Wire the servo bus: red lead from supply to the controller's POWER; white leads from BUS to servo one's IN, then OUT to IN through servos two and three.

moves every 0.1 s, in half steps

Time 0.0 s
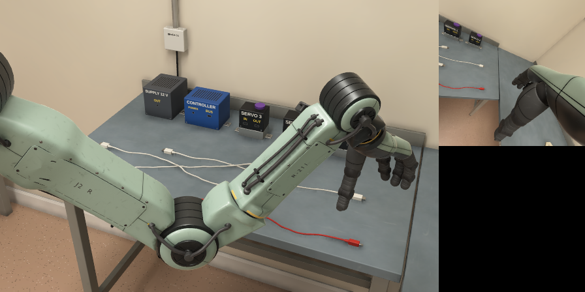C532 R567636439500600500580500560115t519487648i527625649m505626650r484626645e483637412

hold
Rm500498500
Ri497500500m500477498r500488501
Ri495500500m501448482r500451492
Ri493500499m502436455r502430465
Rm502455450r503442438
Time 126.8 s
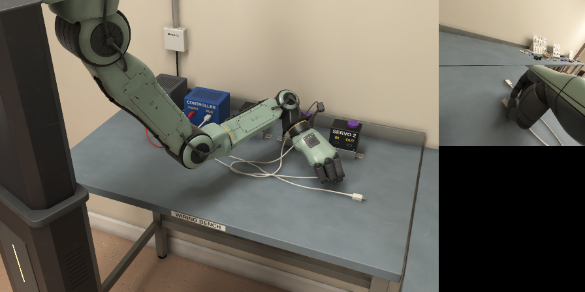C532 R581706540539591489526477406000t523545628i525568630m508552589r486548579e479663522

R500500508t501508496i502491496m500500498r500500498
R501500511t500500501i500500501m500500501r501500500
R503500511t500502500i500498500m501500500r501500500
R503502511t499497502i499504502m500500502r500500501
R501502509r500500501
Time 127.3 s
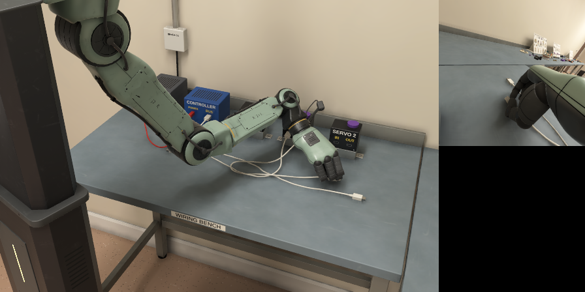C532 R582706543539591489526477406000t523546628i525566630m508552589r487548579e480661524

R500502506
hold
hold
hold
R501500504500502500500
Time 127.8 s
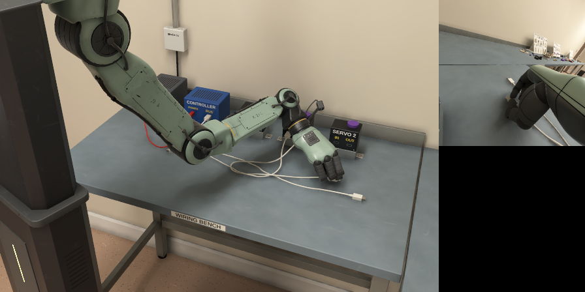C532 R582706544539591489526478406000t522545628i525568630m508552590r487548580e480661524

R500502506500508500500
R500502508500516500500
R500502506501520498500t500498501i499502501
R500500508499522497500t500494500i499506500
R496502507499526497500i499505500
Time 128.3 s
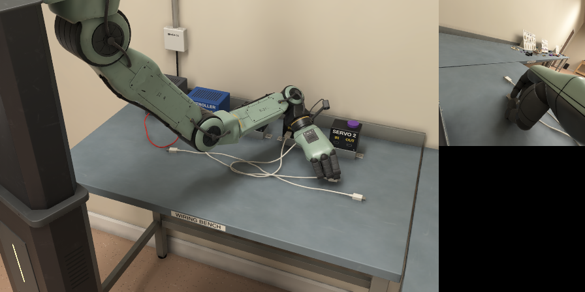C532 R581707545538591482509477403001t522542629i524571630m508552590r487548580e486655530

R496502505499526496500
R499502504497526495500t500499500
R497500501497524495500
R498500499497522495500
R499500497497518495500
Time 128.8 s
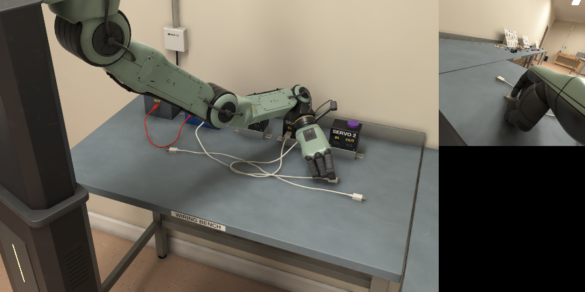C532 R581707545538588471485475404004t522539628i524573630m508552590r487548580e495643539

R499498497499512497500
R499500497500506500500
hold
hold
hold
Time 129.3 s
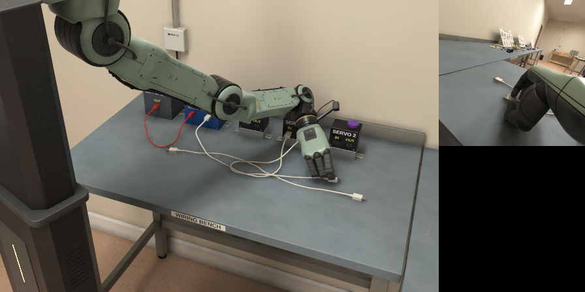C532 R581707545537587469481474405004t522540628i524573630m508552590r487548580e498638541

R499500497500502500500
R498500493
R499500491500502500500
R497502491
R497500491
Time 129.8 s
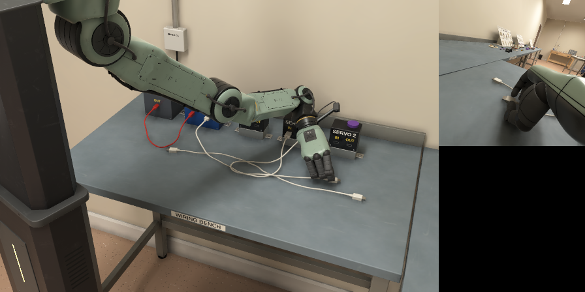C532 R580707543537587468480474405004t522540628i524573630m508552590r487548580e498640540

R497502491
R498502493502502501500
R499502496506502502500
R499502496512500502500
R499504496519500500500
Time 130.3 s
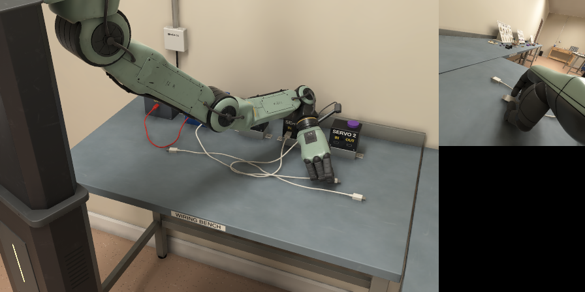C532 R580708542536590474479481404004t522540628i524573630m508552590r487548580e496644536

R499504496521500500500
R499504497520500502500
R499504497518502502500
R501502498514502502500
R500502500508500502500
